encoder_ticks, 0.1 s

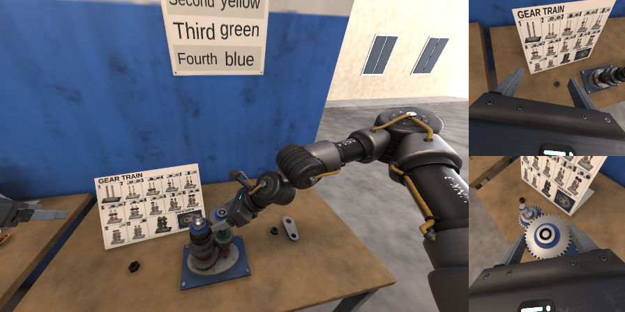R joints 109 34 -108 131 -38 -19 -57, 477 -49 1038, 35 60 -72, 86 -51 0, 84. L joints 138 76 -120 122 -61 3 -66, 515 409 1116, 59 -27 -77, -41 -91 0, 88. Torso joints 727. Base. Head -11 30. Camera 140 -18 1448, 85 -17 -50, -20 -98 0
3286,2432,821,3542,1610,1837,1398,84,3614,2912,688,3434,1351,2083,1302,88,727,0,0,2048,1918,2389

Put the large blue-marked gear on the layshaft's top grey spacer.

3255,2433,816,3541,1621,1811,1373,65,3614,2914,688,3435,1351,2083,1302,88,727,0,0,2048,1918,2389
